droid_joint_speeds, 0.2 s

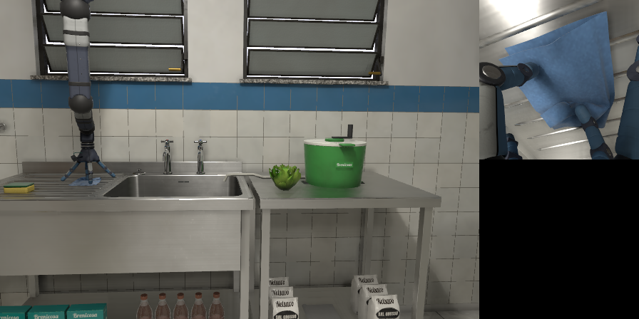R joints -16 0 74 -1 -73 -10, 270 80 910, 1 1 -100, 89 45 1, 71, tips 0 -44 146, 112 0 132, 0 44 146, -111 0 132. Torso joints 681. Base. Camera -1389 -532 1229, 99 -6 -13, -6 -100 1

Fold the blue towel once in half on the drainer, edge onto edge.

[0.00, 0.00, 0.00, 0.00, 0.00, 0.00, 0.67, 0.000, 0.013, -0.003, -0.033, 0.000, 0.027, -0.001, -0.021, -0.005, 0.032, 0.000, 0.024, 0.000, 0.000, 0.000, 0.00]
